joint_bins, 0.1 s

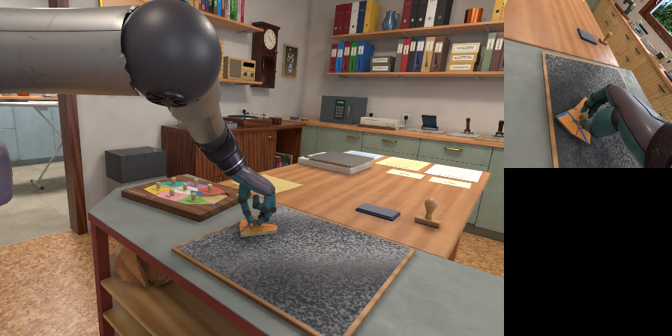R joints 64 89 70 99 -131 70 96, 572 -205 40, 0 0 -100, 66 -75 0, 7, tips 15 35 124, 23 58 125, 6 55 125, -10 41 59, -21 40 53. Torso joints 694. Camera -14 -565 330, 82 53 -24, 55 -83 5

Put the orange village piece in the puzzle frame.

129 124 133 130 133 129 123 0 128 128 128 128 128 128 128 128 128 128 128 128 128 128 128 125
